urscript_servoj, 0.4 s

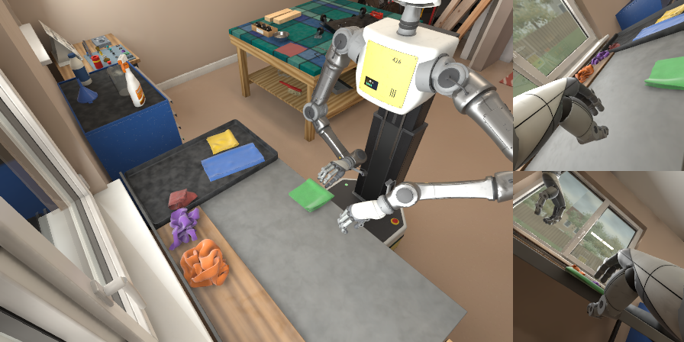R joints 12 17 -92 79 -84 -93 118, 390 6 3, 87 0 -50, 50 0 87, 52, tips 13 16 134, 25 84 135, 6 84 135, -12 85 131. L joints 31 75 -67 121 19 -27 53, 552 275 124, 15 -10 -98, -81 56 -18, 30, tips 15 -28 134, 25 -74 135, 7 -74 135, -11 -74 131. Torso joints 795. Base. Camera 1138 607 1061, -37 -59 -72, -81 59 -7
servoj([0.2148, 0.3001, -1.6036, 1.3866, -1.4679, -1.6179, 2.0556]) # right
rq_move(128) # right
set_thumb([0.013, 0.016, 0.134]) # right
set_index([0.025, 0.084, 0.135]) # right
set_middle([0.006, 0.084, 0.135]) # right
set_ring([-0.012, 0.085, 0.131]) # right
servoj([0.5418, 1.3161, -1.1672, 2.1197, 0.3389, -0.4639, 0.9260]) # left
rq_move(180) # left
set_thumb([0.015, -0.028, 0.134]) # left
set_index([0.025, -0.074, 0.135]) # left
set_middle([0.007, -0.074, 0.135]) # left
set_ring([-0.011, -0.074, 0.131]) # left
set_torso([0.795])
set_base([0.000, 0.000, 0.0000])

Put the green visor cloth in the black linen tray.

servoj([0.2455, 0.2924, -1.5976, 1.3682, -1.4353, -1.6035, 2.0652]) # right
rq_move(127) # right
set_middle([0.007, 0.084, 0.135]) # right
rq_move(179) # left
set_index([0.025, -0.074, 0.136]) # left
set_ring([-0.011, -0.075, 0.132]) # left
